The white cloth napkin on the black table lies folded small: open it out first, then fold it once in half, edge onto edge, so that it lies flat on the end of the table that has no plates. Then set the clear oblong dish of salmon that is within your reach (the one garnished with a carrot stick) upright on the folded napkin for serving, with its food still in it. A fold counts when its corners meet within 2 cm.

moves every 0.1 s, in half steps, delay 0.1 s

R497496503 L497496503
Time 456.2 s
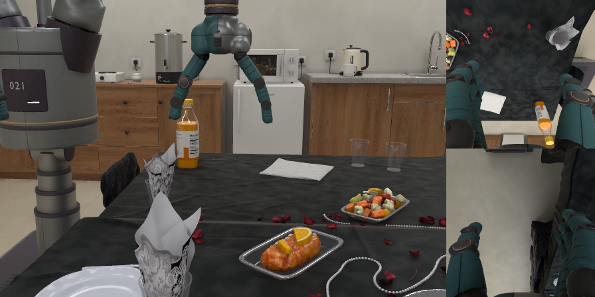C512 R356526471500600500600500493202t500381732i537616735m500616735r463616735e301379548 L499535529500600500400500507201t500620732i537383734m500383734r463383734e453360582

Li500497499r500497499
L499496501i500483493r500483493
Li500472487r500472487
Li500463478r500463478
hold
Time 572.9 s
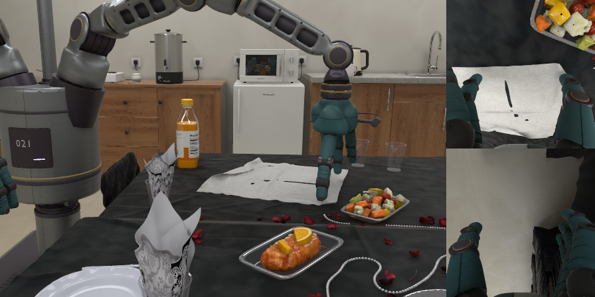C512 R356575471500600500600500493202t500381732i537616735m500616735r463616735e301428548 L578585555501600505460505409201t500619732i537337708m500383735r463336707e479451580

L497472503
hold
hold
hold
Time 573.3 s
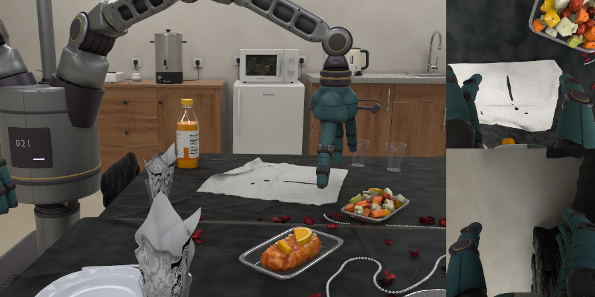C512 R356575471500600500600500493202t500381732i537616735m500616735r463616735e300428548 L578579555502600505460505408201t500619732i537337708m500383735r463336706e478447581

hold
hold
L499494504
hold
hold
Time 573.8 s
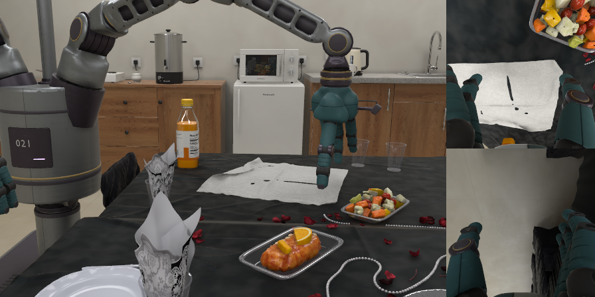C512 R356575471500600500600500493202t500381732i537616735m500616735r463616735e301428548 L578579555502600505460505408201t500619732i537337708m500383735r463336707e478447581

hold
L493492510500508500500t500497500m500503500
L487488520500518500500t500491500m500509500
L480482533499528499500t500488500m500511500e490468505
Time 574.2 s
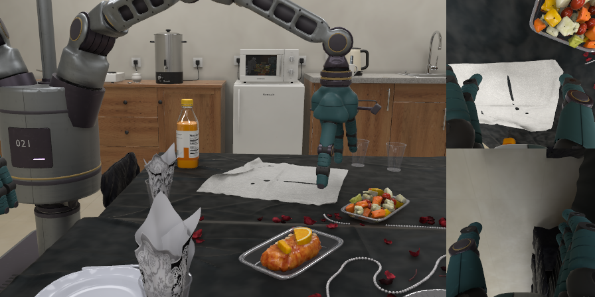C512 R356575471500600500600500493202t500381732i537616735m500616735r463616735e301428548 L578579556502600505458505409201t500619732i537337708m500384735r463336707e478446581

L476480541499534499500t500489500m500510500
L472478545500536500500t500492500m500510500
L474478544501536501500t500494500m500510500
L475478545501536501500t500494499m500510499
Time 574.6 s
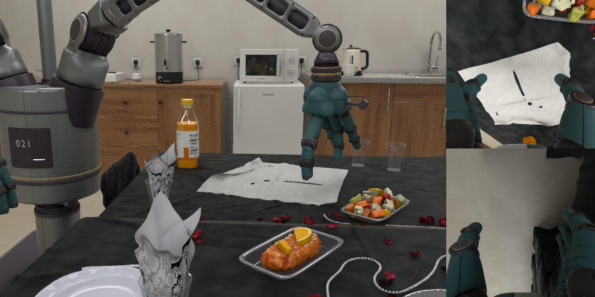C512 R356575471500600500600500493202t500381732i537616735m500616735r463616735e301428548 L573575565504600503435505424176t500605732i537337708m500400735r463336706e474432586

L474480544501536501500t500494499m500510499
L475482548501536501500t500493500m500503500
L475484545501536501500t500492500m500504500
L478488548501536501500t500499500m500502500
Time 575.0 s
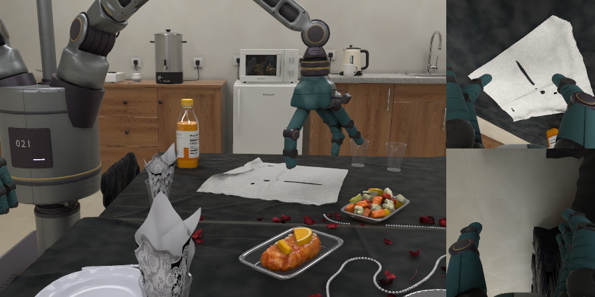C512 R356575471500600500600500493202t500381732i537616735m500616735r463616735e301428548 L569573573505600502418505443160t500598732i537337708m500410735r463336706e472424591

L478490545502536504500t500497501i500501501m500514501r500504504
L480492549502536504500t500501500i500499499m500501500r500499500
L481494548501536501500t500495500
L482498549500536500500t500498500m500498500r500499499
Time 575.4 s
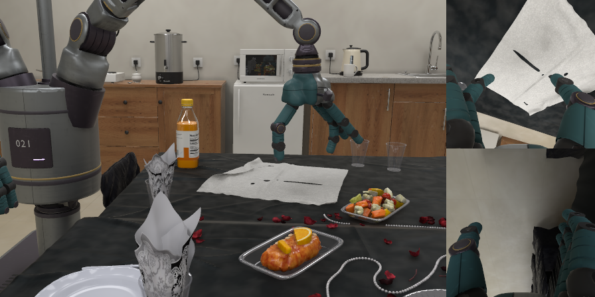C512 R356575471500600500600500493202t500381732i537616735m500616735r463616735e301428548 L564571582505600501405505468149t500595732i537337708m500418735r463337708e472417598

L484500547500536500500t500496500i500498498m500498500r500496496
L485504552500536500500r500496496
L485506549500536500500
L485510552500536500500i500497497r500496496
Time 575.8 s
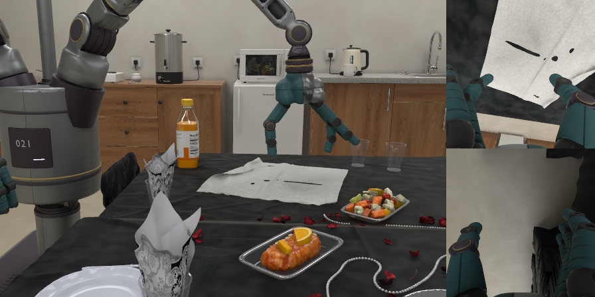C512 R356575471500600500600500493202t500381732i537616735m500616735r463616735e301428548 L561572592506600500400506496150t500592732i537338709m500413735r463338709e472412606

L488510552500536500500
L490512553500536500500
L488512552500536500500i500496496
L488512552500536500500
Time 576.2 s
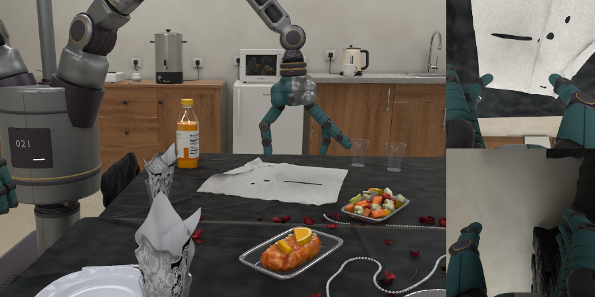C512 R356575471500600500600500493202t500381732i537616735m500616735r463616735e301428548 L559576602506600498403507524150t500591732i537339709m500413735r463339710e474410615

L488512552500534500500
L492508541500528500500
L491506530500520500500
L496500516500510500500
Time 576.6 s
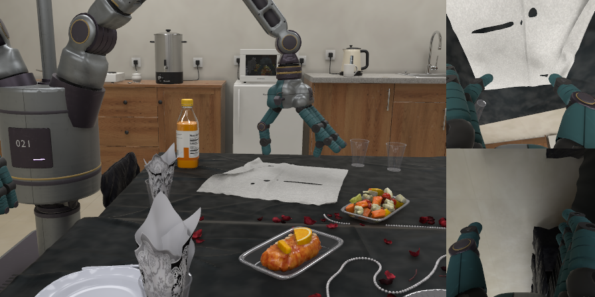C512 R356575471500600500600500493202t500381732i537616735m500616735r463616735e301428548 L557579612506600496413507548150t500591732i537339710m500413735r463339710e476409623

L497498506
hold
hold
hold
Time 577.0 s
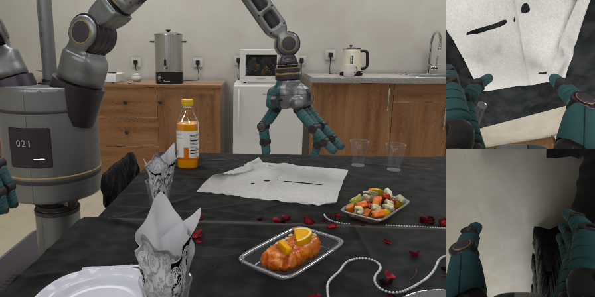C512 R356575471500600500600500493202t500381732i537616735m500616735r463616735e301428548 L557579614506600496415507553150t500591732i537339710m500413735r463339710e476409624

hold
L499496501
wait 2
L499510504
L497524506
L498536509
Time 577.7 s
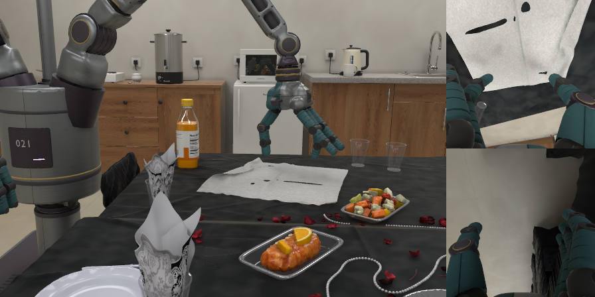C512 R356575471500600500600500493202t500381732i537616735m500616735r463616735e301428548 L557582614506600496415507552150t500591732i537339710m500413735r463339710e478411624

L498536509
L496526507
L496514502
L494506503
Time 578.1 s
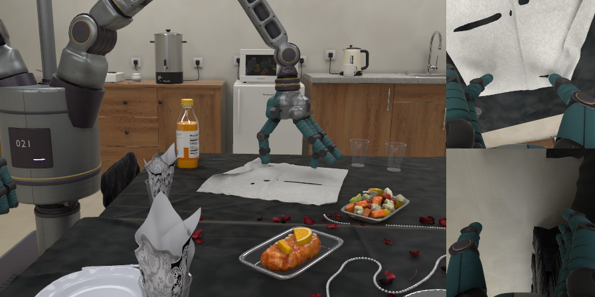C512 R356575471500600500600500493202t500381732i537616735m500616735r463616735e301428548 L557589615506600496415507552150t500591732i537339710m500413735r463339710e480415624

L489504506
L479502514
L470502518i500495495
L463502523t500502499
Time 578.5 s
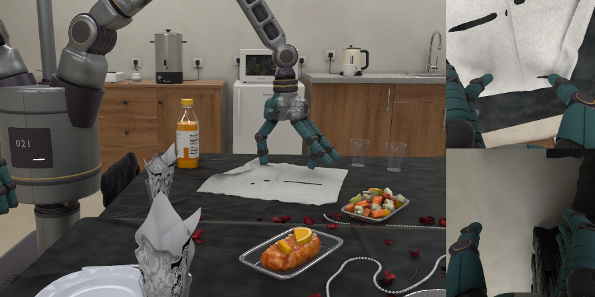C512 R356575471500600500600500493202t500381732i537616735m500616735r463616735e301428548 L554589617505600497415506552148t500589732i537339710m500413735r463339710e480415624

L460502523
L460502523
L463502523t500504500
L461502524
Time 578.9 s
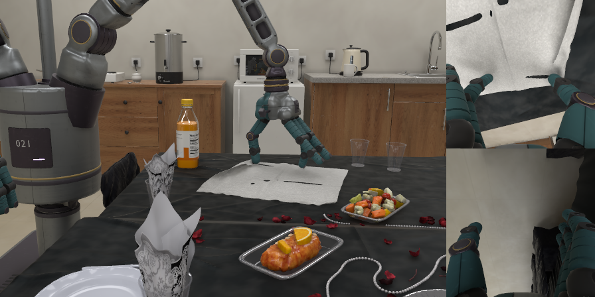C512 R356575471500600500600500493202t500381732i537616735m500616735r463616735e301428548 L547589621506600497415506552147t500589731i537339710m500413735r463339710e478411626

L461502524
L460502523
L461502522t500502500
L461502522
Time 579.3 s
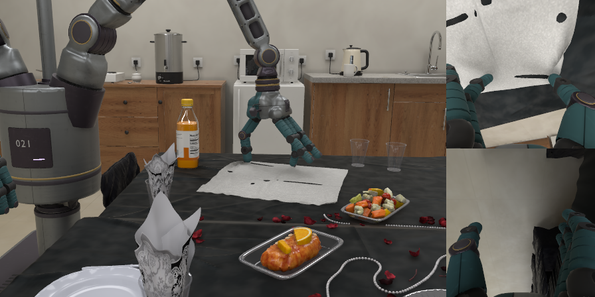C512 R356575471500600500600500493202t500381732i537616735m500616735r463616735e301428548 L540589625505600497415506552149t500590732i537339710m500413735r463339710e476408629

L463502523
L468502520
L478500515
L488500508t500501500
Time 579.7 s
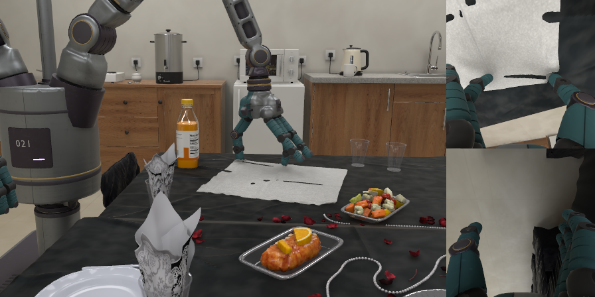C512 R356575471500600500600500493202t500381732i537616735m500616735r463616735e301428548 L533590629505600497415506552149t500590732i537339710m500413735r463339710e474405632

hold
hold
L496496504
L492492509t500498500i500496497m500501499r500497497
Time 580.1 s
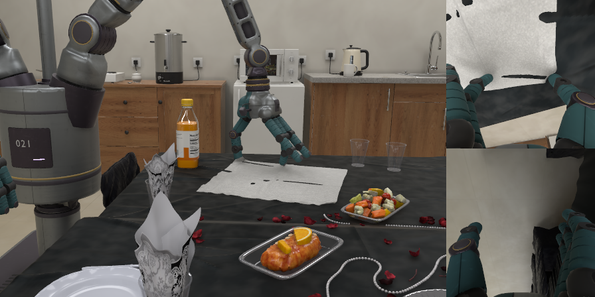C512 R356575471500600500600500493202t500381732i537616735m500616735r463616735e301428548 L532590630505600497415506552149t500590732i537339710m500413735r463339710e474404632

L487488518t500492500m500507499
L484488526t500488500m500511500
L482488532m500513500
L479488532t500493500m500513500
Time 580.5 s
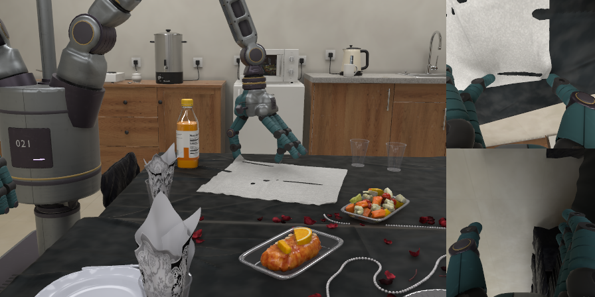C512 R356575471500600500600500493202t500381732i537616735m500616735r463616735e301428548 L529588635506600497415507552129t500580732i537336707m500423735r463341711e472402636

L476470527t500495500m500505500
L475452521t500495500m500505500
L478448512t500493500
L485458508t500501500i500501501m500506500
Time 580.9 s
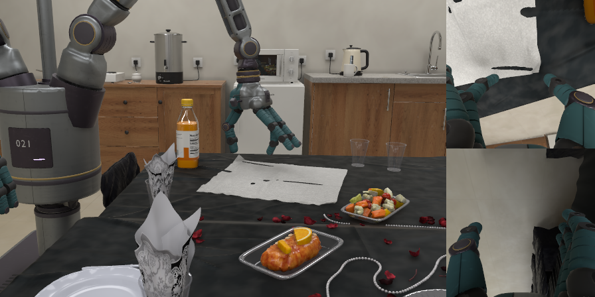C512 R356575471500600500600500493202t500381732i537616735m500616735r463616735e301428548 L525580639507600496415508552116t500575732i537336707m500431734r463341711e466395639

L492478503t500491500i500507506m500521498r500499499
L496492502t500497500i500499500m500501500r500495495
L499498501t500491500i500502501m500507500r500497497
Lt500499500i500496497m500489501r500494494
